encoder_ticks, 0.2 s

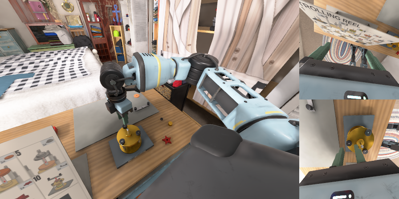R joints 124 35 -92 106 -84 91 155, 482 -138 156, 1 0 -100, -99 -11 -1, 32. L joints 4 138 40 105 133 -86 40, 436 283 338, 0 0 -100, 0 -100 0, 110. Torso joints 405. Base. Head -38 39. Camera 181 -53 502, 61 -48 -63, -62 -79 0
3464,2447,1005,3253,1094,3080,3807,32,2092,3613,2509,3241,3566,1070,2499,110,405,0,0,2048,1616,2492

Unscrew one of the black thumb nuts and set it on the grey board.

3465,2446,1005,3251,1095,3081,3806,32,2093,3612,2509,3241,3566,1070,2500,110,405,0,0,2048,1616,2492
